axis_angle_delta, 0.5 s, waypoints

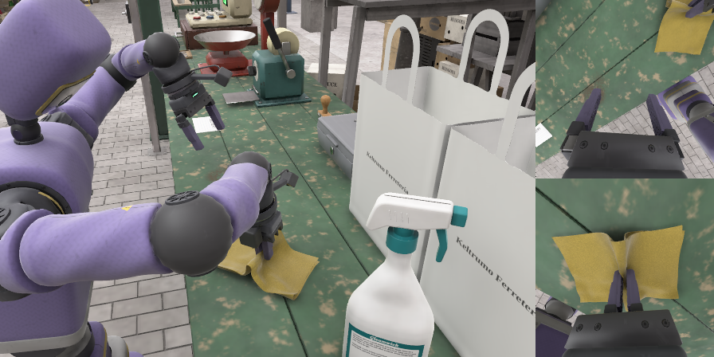R 393 -45 30, 13 14 -98, 74 -67 0, 6. L 333 167 175, 38 -12 -92, -67 -72 -18, 66. Camera 266 -626 509, 20 85 -49, 97 -24 -2

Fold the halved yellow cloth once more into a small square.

right position: 0.4 -3.3 8.1; rotation: -0.23 -0.30 -0.93 5.5; gripper: 0.1
left position: -0.2 0.0 0.1; rotation: 0.28 -0.93 -0.25 0.1
